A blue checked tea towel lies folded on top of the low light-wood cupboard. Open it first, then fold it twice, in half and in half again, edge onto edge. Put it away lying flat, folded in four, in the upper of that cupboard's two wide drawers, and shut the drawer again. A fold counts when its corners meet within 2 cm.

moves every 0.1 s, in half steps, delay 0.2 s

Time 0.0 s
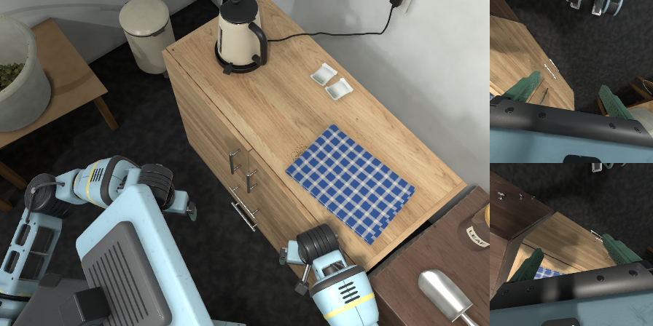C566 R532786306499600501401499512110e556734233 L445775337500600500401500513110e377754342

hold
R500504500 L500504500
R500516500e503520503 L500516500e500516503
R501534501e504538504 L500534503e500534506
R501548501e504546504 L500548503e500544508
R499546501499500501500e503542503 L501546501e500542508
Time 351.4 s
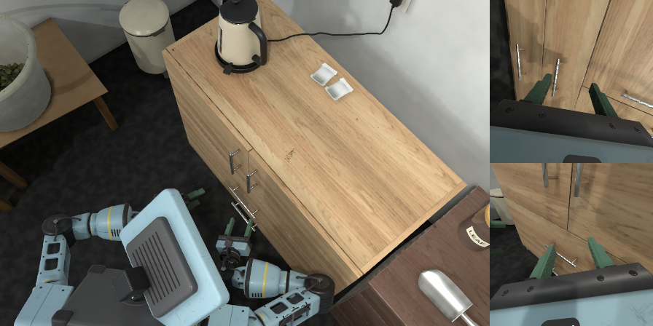C566 R488883364525526593594469483059e550859296 L449898392572542555534409525070e335864348

done
